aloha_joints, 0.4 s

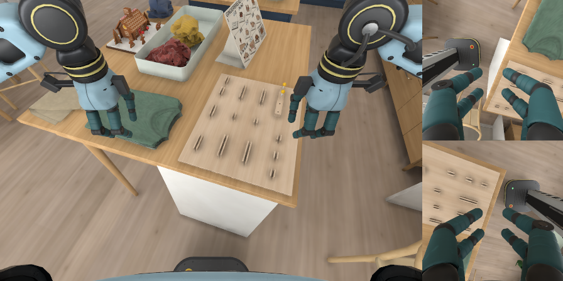R joints 89 57 -72 120 -81 105 63, 398 -201 351, 0 0 -100, -100 0 0, 28, tips 19 -22 131, 19 22 131, -19 22 131, -19 -22 131. L joints 86 56 -69 120 97 -106 -115, 400 198 351, 0 -1 -100, 100 1 0, 29, tips 18 22 131, 19 -23 131, -19 -23 131, -19 23 131. Torso joints 835. Base. Head 0 55. Camera 125 1 685, 57 0 -82, 0 -100 0
[1.502, 0.975, -1.201, 2.086, 1.696, -1.851, -2.014, 0.26, 0.018, 0.022, 0.131, 0.019, -0.023, 0.131, -0.019, -0.023, 0.131, -0.019, 0.023, 0.131, 1.559, 1.001, -1.264, 2.091, -1.421, 1.827, 1.106, 0.25, 0.019, -0.022, 0.131, 0.019, 0.022, 0.131, -0.019, 0.022, 0.131, -0.019, -0.022, 0.131, 0.835, 0.000, 0.000, 0.000, 0.001, 0.961]

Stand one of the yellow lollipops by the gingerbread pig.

[1.502, 0.973, -1.202, 2.084, 1.696, -1.852, -2.014, 0.26, 0.018, 0.023, 0.131, 0.019, -0.022, 0.131, -0.019, -0.022, 0.131, -0.019, 0.023, 0.131, 1.558, 1.002, -1.264, 2.090, -1.422, 1.826, 1.104, 0.25, 0.019, -0.023, 0.131, 0.019, 0.023, 0.131, -0.019, 0.021, 0.130, -0.019, -0.022, 0.131, 0.835, 0.010, -0.117, 0.118, 0.000, 0.961]
